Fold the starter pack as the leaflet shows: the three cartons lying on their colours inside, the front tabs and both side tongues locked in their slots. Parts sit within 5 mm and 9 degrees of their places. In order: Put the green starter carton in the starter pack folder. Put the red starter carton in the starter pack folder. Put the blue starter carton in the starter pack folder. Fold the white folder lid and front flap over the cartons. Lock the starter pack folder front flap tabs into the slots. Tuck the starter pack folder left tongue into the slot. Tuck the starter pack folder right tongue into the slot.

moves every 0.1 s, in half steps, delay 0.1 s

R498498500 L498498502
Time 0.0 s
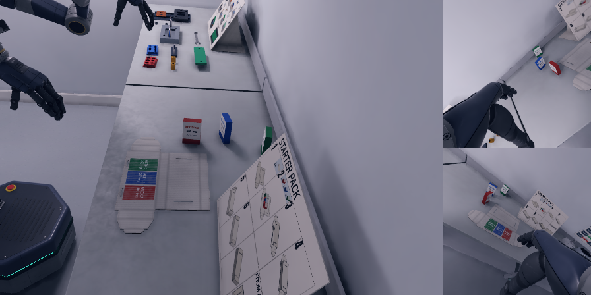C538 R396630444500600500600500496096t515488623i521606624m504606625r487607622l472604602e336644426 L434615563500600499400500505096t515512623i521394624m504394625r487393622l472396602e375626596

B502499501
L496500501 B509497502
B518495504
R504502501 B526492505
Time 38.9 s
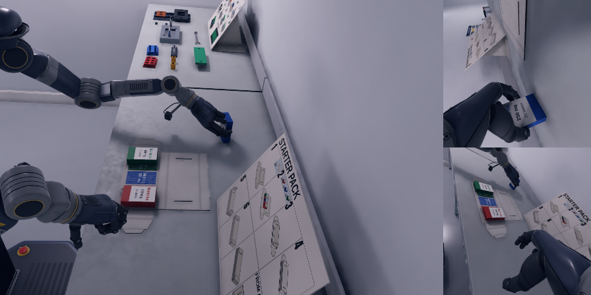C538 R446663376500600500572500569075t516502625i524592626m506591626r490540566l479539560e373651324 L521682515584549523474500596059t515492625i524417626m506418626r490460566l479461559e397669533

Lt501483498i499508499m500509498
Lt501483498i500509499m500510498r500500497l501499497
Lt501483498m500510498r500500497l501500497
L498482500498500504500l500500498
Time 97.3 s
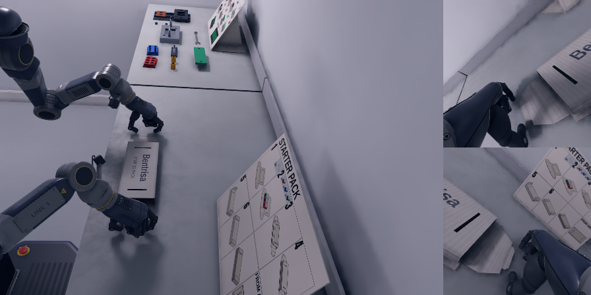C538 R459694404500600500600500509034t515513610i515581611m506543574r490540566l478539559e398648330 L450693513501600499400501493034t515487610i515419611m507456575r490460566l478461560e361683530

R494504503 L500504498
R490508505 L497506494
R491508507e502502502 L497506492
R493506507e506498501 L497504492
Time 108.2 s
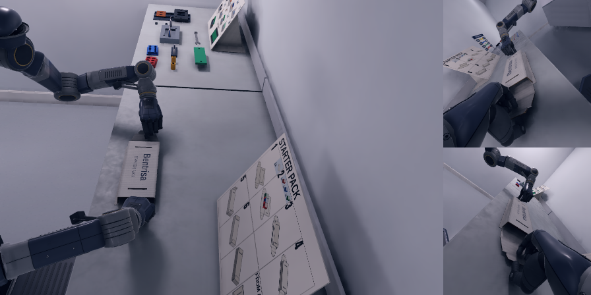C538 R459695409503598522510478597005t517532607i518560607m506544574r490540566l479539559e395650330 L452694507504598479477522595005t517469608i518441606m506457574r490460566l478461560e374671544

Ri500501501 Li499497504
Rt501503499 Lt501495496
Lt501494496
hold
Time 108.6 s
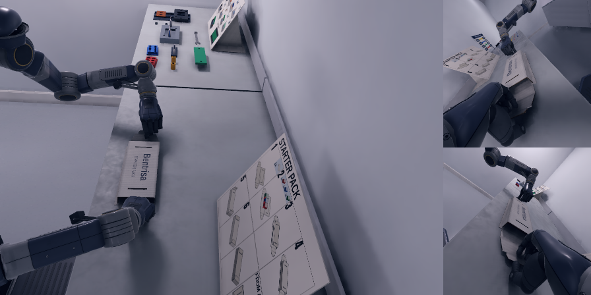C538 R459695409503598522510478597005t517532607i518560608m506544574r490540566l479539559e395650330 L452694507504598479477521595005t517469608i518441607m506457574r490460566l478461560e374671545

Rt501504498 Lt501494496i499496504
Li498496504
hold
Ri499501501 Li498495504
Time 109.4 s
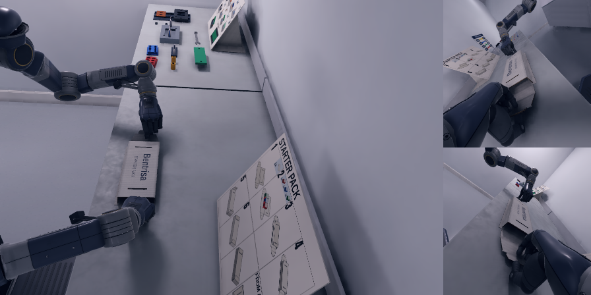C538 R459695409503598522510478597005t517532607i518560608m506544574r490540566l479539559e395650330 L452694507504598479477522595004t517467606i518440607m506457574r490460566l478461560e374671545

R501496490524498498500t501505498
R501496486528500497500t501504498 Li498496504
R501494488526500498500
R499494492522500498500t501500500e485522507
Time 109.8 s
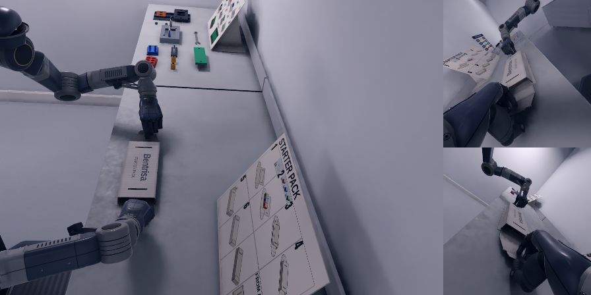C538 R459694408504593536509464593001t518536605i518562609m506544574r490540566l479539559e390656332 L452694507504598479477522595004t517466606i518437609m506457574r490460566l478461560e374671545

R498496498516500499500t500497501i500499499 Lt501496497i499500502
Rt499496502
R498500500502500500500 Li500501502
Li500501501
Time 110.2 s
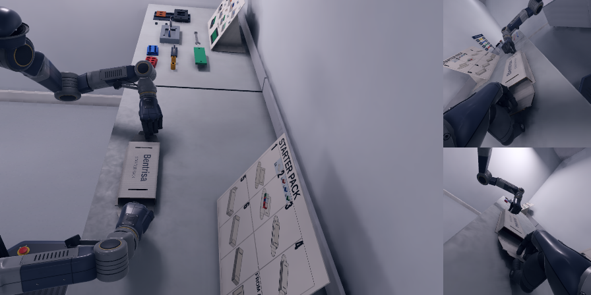C538 R459693408505588547508453588002t518535605i518561608m506544574r490540566l479539559e387660333 L452694507504598479477522595004t518466606i517436610m506457574r490460566l478461560e374671545

Rt500497501 Li500502500
hold
R500498500t499491502i499506500 Li500503500
R503488506496500500500t499485502i499510500 Lt500497498
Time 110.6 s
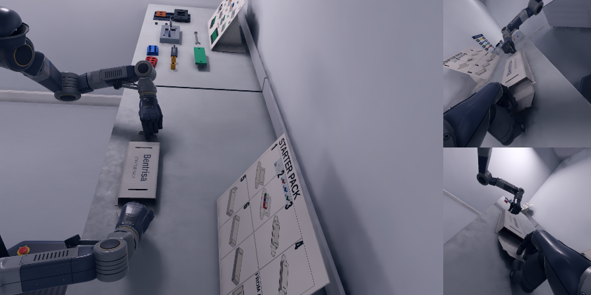C538 R459693408505588547508452588002t518535605i518561608m506544574r490540566l479539559e387660333 L452694507504598479477522595004t518466606i517437609m506457574r490460566l478461560e374671545

R503486510488500501500t499485501 L498502500i500504500
R501496506480500502500 Li500504499
R498506500472500503500t500500499 Li500504499
R498512500472500503500t500503500e531458489
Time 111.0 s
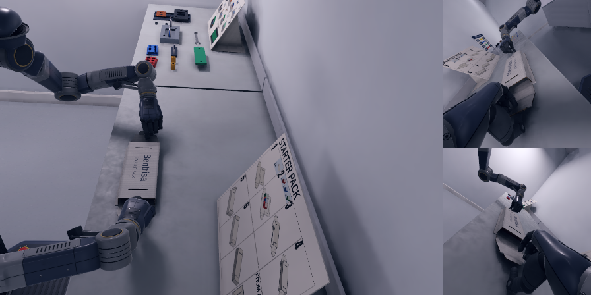C538 R460692408504592539509461592022t517519607i517570608m506544574r490540566l479539559e391656332 L452694507504598479477522595005t517467606i518437609m506457574r490460566l478461560e374671544

R498512502476500502500t500504500 Li501505499
R498508502 Li501505498
Lt501497498
Li501505498
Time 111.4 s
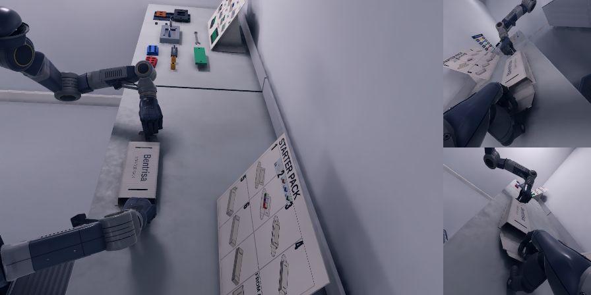C538 R460694408502597523509477597019t517523607i517571608m506544574r490540566l479539559e395649330 L452694507504598479477522595005t517467606i518438609m506457574r490460566l478461560e374671544

hold
Li500504499
hold
R498500502496500500500 Lt500497498i500503500
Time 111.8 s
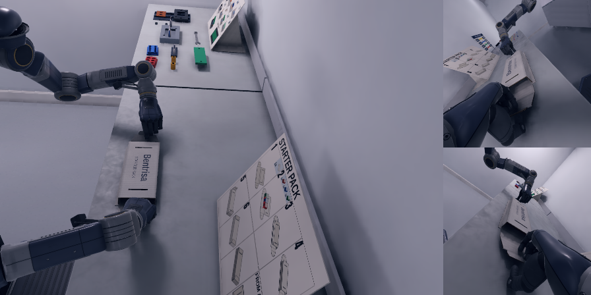C538 R460694408502597524509476597019t517523607i517571608m506544574r490540566l479539559e395650330 L452694507504598479477521595004t518467606i518440607m506457574r490460566l478461560e374671544

R497504510492500501500
R497506516490498501500
R499504514
R499498512500500500500 Li500502500
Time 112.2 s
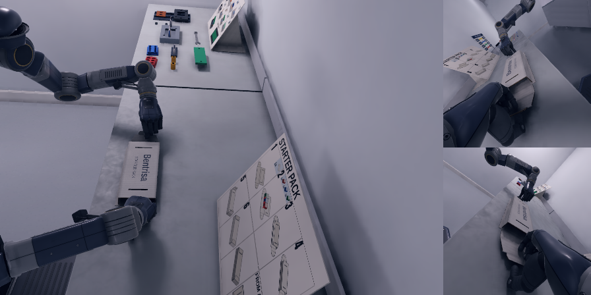C538 R460695409501598519509481598019t517523607i517571608m506544574r490540566l479539559e398648330 L452694507504598479477521595003t518467606i518440607m506457574r490460566l478461560e374671544

R497490506504500500500
R496482504510500497500 Li500501501
R498478504512500497500t501501499
R499478508512500499500 Lt499497498
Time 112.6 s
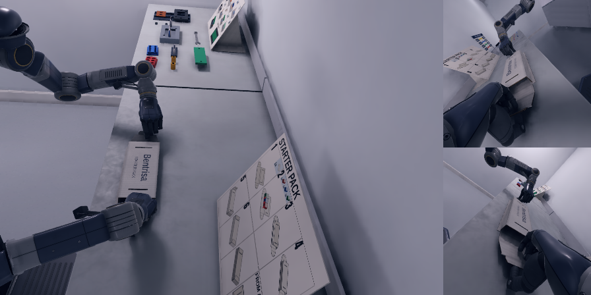C538 R460693411502598521508478597020t516522607i517571608m506544574r490540566l479539559e398649331 L452694507504598479477521595003t518467606i518440607m506457574r490460566l478461560e374671544

R499478510512500499500t501502499 Li499501501
R497478512508500499500
R497480516504500500500e510490499
R499484514t500501500e512488499 Li499500501
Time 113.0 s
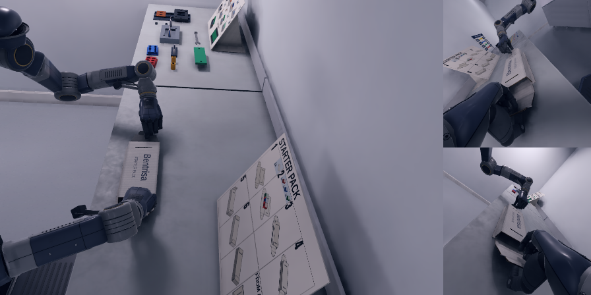C538 R459689414503596529508471595019t517523606i517571608m506544574r490540566l479539559e396651331 L452694507504598479477521595003t517467606i518440607m506457574r490460566l478461560e374671545

hold
R498496502
hold
Lt500497498i499499501
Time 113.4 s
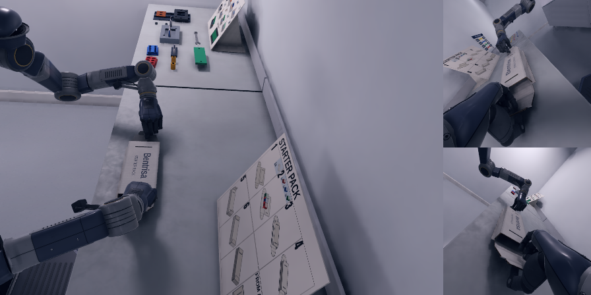C538 R460686416503595530508470595018t517524606i517571608m506544574r490540566l479539559e398649331 L452694507504598479477521595003t517467606i518440607m506457574r490460566l478461560e374671545

hold
R498500498i501493500
R498502496t500501500i500498499 Li499499502
R497504494t500507498i501494497m500500498r500500498l500500499
Rt501514495i502490494m500500497r500500497l501500497
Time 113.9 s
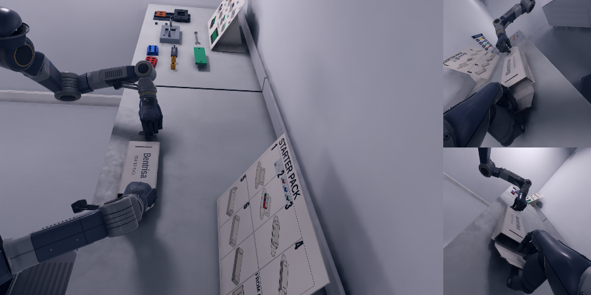C538 R460687415503595530508470595016t517524606i518567608m506544574r490540566l479539559e398649331 L452694507504598479477521595003t517467606i518440607m506457574r490460566l478461560e374671545

Rt502520492i503484492m500500497r500500497
Rt501515494i502488494m500500497r500500497l501501497
Rt502513496i502490497m500500497r500500497l501500498
Ri501491499m500500497r500500497l500500498 Lt501497498
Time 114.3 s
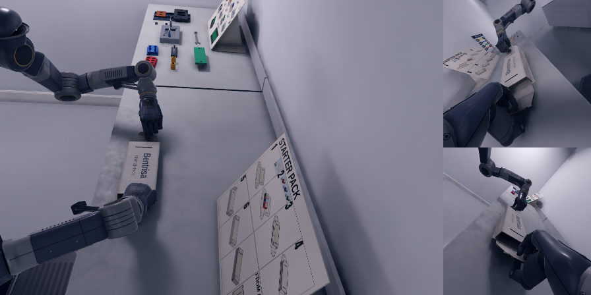C538 R459687415503595530508470595000t518537602i519557601m506544571r490540563l479539556e397649331 L452694507504598479477521595004t517467606i518439608m506457574r490460566l478461560e374671545

Rt502513494i501490498m500500497r500500497l500500498
Rm500500497l500500498
Rt501510494i501492498m500500497r500501497l500501498
R500502498t501505496i501496500m500500497l500501498
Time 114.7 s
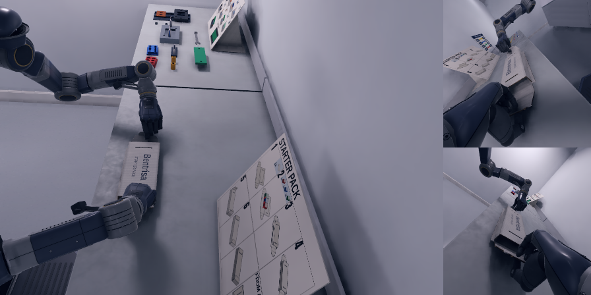C538 R459687415503595530508470595000t518538605i519556604m506544567r490540559l479540554e397649331 L452694507504598479477521595004t517467606i518439608m506457574r490460566l478461560e374671544

R499508494t501502498i500499501m500500497l500501498
R497514490t501501498i500500501r500501499 Li499500500
R497518486496500500500t500501499i499502502m500501499l500501499
R497518486494500501500t500501499m500500501r499501500l500500501 Li500501500
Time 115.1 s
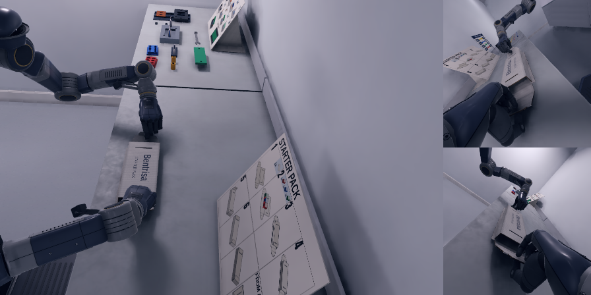C538 R459689414503595530508470595000t518536606i519556605m506544564r490541557l478541551e396651331 L452694507504598479477521595004t517467606i518439608m506457574r490460566l478461560e374671544

R499518490492500501500t500501499i499502502m500500503r499501502l500500502
R499518492490500501500t500501499m500499504r500500503l501499503
R501516492490500501500t500501498i499502502m500500504r500499504l501499503
R501512494492500501500m500500504r500499503l501499503 Li500502500
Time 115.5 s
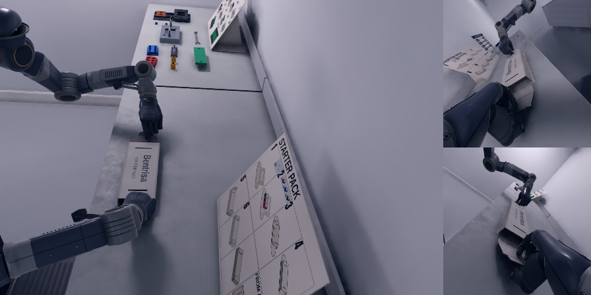C538 R459693411502597525508475597003t517533608i519558606m506544566r490542559l478541553e397650331 L452694507504598479477521595004t517466606i518438608m506457574r490460566l478461560e374671544

Rm500500503r500499503l500499503
Rt501502498m500500503
Rr500500502 Li500503500
Ri500500502m500500502l500500501
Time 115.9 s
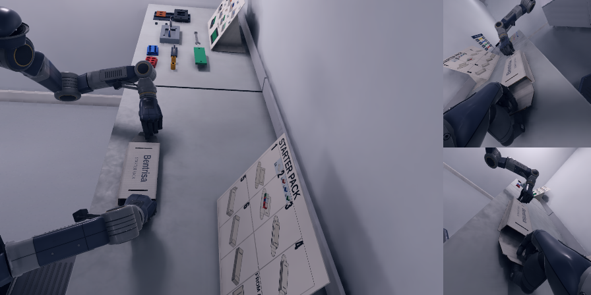C538 R460695411502598522508478597004t517532608i518559606m506544570r490540563l478539557e397650331 L452694507504598479477521595004t518466606i518438608m506457574r490460566l478461560e374671544

R500502498496500500500m500500501 L498500500504500500500i500503499
R500504498490500501500t500504497i500499501m500500499l501500500 L500502496510498501500
R498504498480500502500t500505497r500500498l501500499e524468498 L499502494518498504500
R498504496470500503500i500498501m500500497l501501498 L500502496527498508500
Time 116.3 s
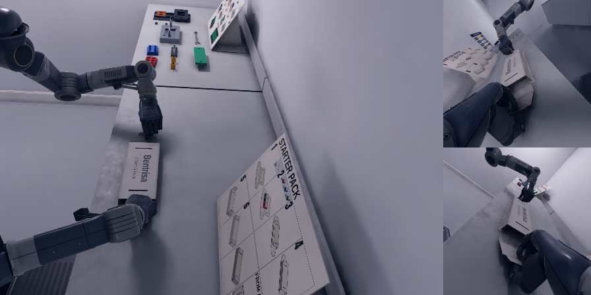C538 R460695410501598519508481598005t518531608i519559606m507544571r490541564l478539558e399648331 L452695507504598482476518595003t518466606i518440607m506457574r490460566l478461560e374671545

R498506498466500503500t501507496m500500497r500500497 L500504498533500509500
R498504496464500503500t501508496i500497501m500500497r500500497l500500498e551440511 L500504498535500509500t500498499e532468519
R496502498462500504500m500500497l500500498 L500502498537500509500i499500501
R496502498462500502500m500500497r500501497l500500498 L500502498537500509500i499500502
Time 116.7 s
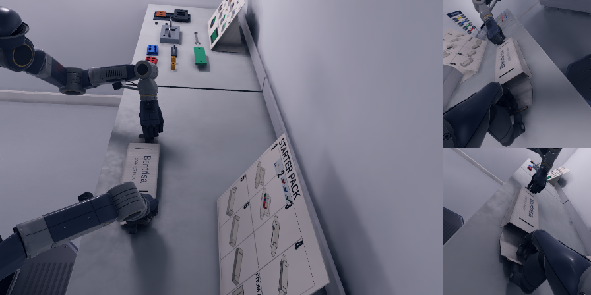C538 R460695409499600495508505600005t517531609i519558604m507544568r490541561l479540555e408637332 L452695507497600505475494597003t518467606i518441606m506457574r490460566l478461560e380666548

R496502500466500503500m500500497l500501498 L499502494531500507500
R497500506478500502500 L499502488519500506500i499499502
R497500514494500501500t501505497i500500502m500501498r500501498l500501498 L499504484504500504500
R496502518512500499500t500504497m500501500r500501499l500501499 L500504480490500497500i499496502
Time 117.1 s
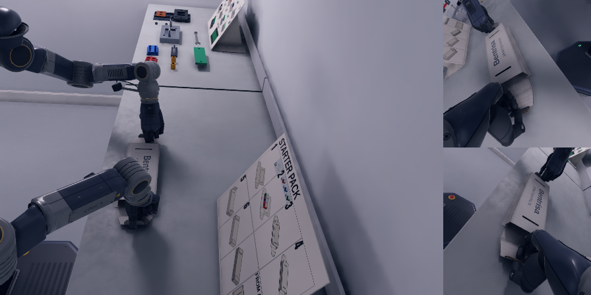C538 R460694408498596473509527596002t518533608i519556605m507544564r490542558l478541553e417627337 L452694507492596526476473593002t518467606i519443607m506457574r490460566l478461560e387660550

R494502519526500498500t500503497i499503502m500500502r500500501l500500501e477530486 L500502478475500494500
R494502519534498499500t500504497i499504502m500500503r500499503l501499502 L498506478467502493500
R496504518536498499500m500499504r500499503l501499503 L499512484465502491500i500500499
R496506516538500496500t501504497m500500504r500499503l501499503 L497510492463500489500t500498499
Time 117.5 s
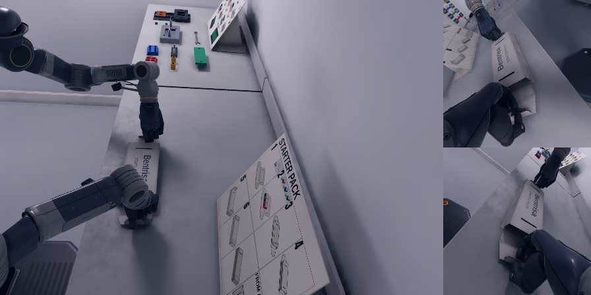C538 R459695411499599488509512599005t517531609i519557606m507544565r490542558l478541553e412633334 L452694504496599512475487596002t518466606i518441608m506457574r490460566l478461560e383664548

R495504514536500497500m500500504r500500503 L495508494465500491500i500497500
R495502513530500497500t501503498l500499502 L495504494471502493500i499495501
R497502510524500498500m500500502r500500502 L497502492479502494500t500500502i499494502
Ri500501500m500499504r500499503l500499503 Lt500501502i499495501e492506499
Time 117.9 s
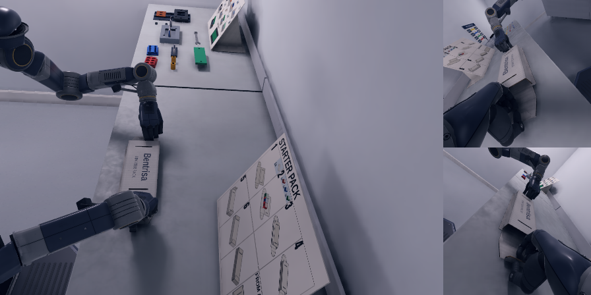C538 R460696412501599512509488599006t517531608i518559607m507544570r490541562l479540556e402645332 L452695503502599487475513596000t517464603i518442607m506457574r490460566l478461560e376671544

Rr500499503l500500502e502502502 Lt500502502
Rt500503499m499500502l500500502 Lt500502503
Rm499501501 Lt500503503
R495502511498500500500r500500501 Lt500504503i499497501
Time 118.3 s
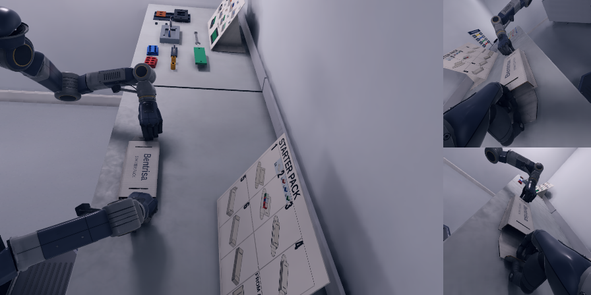C538 R460696413502599517509483598005t518531607i518560607m507543574r490540565l479539559e400647331 L452695502504599483475517595001t517464604i518440607m506457574r490460566l478461560e375671544

R495502509486500501500t500504498m500500501 Lt500504503
R497502506476500504500 Lt500505504
R496500504472500505500t501505498
R496498500470500503500e543448510 Li499497501
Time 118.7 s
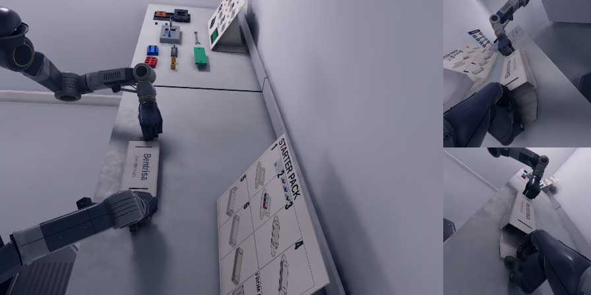C538 R460696413501600507509493599005t517532607i518561607m506543574r490540566l478539559e404643332 L452695502504599483475517595001t517464604i518439608m506457574r490460566l478461560e375671544

R496498500470498503500i499500501 L498506498t500506504
R496498500472498503500t501505498
R498500500472500503500i499499502 Lt501507504
R498502500476500502500i500499502
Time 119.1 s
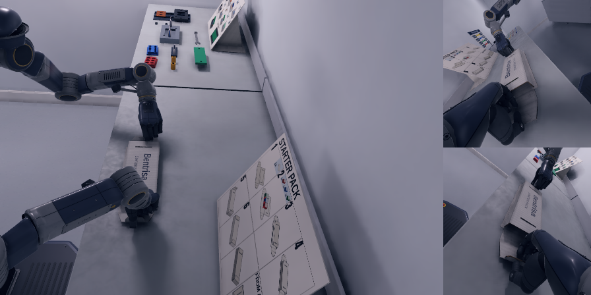C538 R459695412499599486508514599005t517532607i518561607m506543574r490540566l478539559e413632335 L452695502504599483475517595001t517464605i518439608m506457574r490460566l478461560e375671544

R497500506484500501500t501504498 Lt501508504
R497502508496500500500 Lt501507504i500499501
R495502513510500499500e496508498 Lt500503501i500502499r500500499
R495502514518500500500 Lt501499500i501504498m500500498r500500497l501500498
